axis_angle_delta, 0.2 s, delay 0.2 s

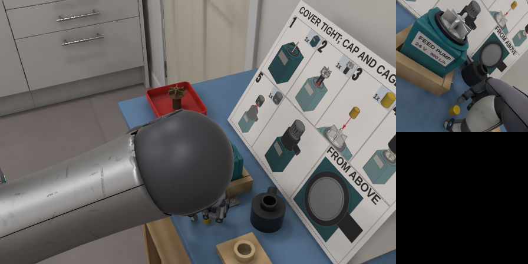R 426 -47 14, 0 0 -100, 92 -39 0, 19, tips 13 17 105, 13 62 105, 5 36 62, -8 34 56. Base. Camera 218 -509 649, 29 70 -65, 92 -38 0

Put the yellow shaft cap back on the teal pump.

position: 0.0 0.0 0.0; rotation: -0.95 -0.13 0.28 0.1; gripper: 0.9; thumb: 0.0 0.7 0.0; index: 0.0 -0.6 0.0; middle: 0.0 0.0 0.0; ring: 0.0 0.0 0.0
base: 0.0 0.0 0.0
